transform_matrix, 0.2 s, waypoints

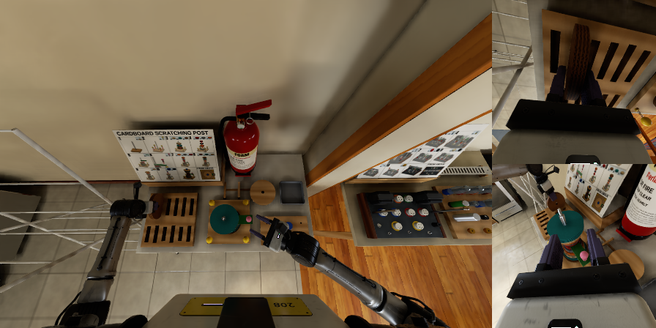R 225 -39 282, 43 85 -29, 89 -45 1, 42. L 313 463 88, 18 -1 -98, 1 -100 1, 28. Base. Head 0 69. Camera 216 0 913, 36 0 -93, 0 -100 0
right matrix: 0.125 0.893 0.432 0.225 0.260 -0.450 0.855 -0.039 0.958 0.005 -0.288 0.282; gripper: 0.042
left matrix: 0.984 0.011 0.176 0.313 0.012 -1.000 -0.006 0.463 0.176 0.008 -0.984 0.088; gripper: 0.028
base: 0.000 0.000 0.000
head: 0.001 1.201

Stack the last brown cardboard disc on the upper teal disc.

right matrix: 0.125 0.893 0.432 0.225 0.260 -0.450 0.855 -0.040 0.957 0.006 -0.288 0.282
left gripper: 0.023
